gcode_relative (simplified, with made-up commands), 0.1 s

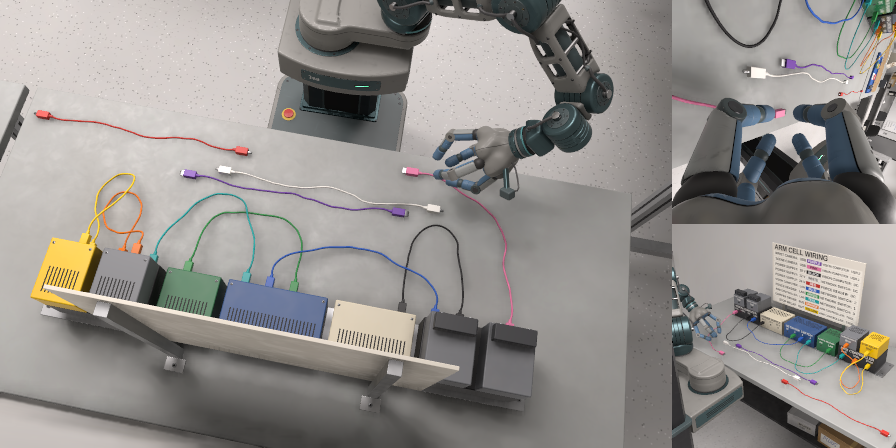R 350 303 84, 11 -71 -70, -63 -59 50, 40, tips 0 -30 157, 30 0 158, 0 30 158, -30 0 157. Base. Camera 927 152 1248, -33 -5 -94, -17 98 1

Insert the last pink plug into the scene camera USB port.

G91 G1 X-2.8 Y-7.1 Z-7.9 A-0.2 B0.1 C-2.1 S40.5
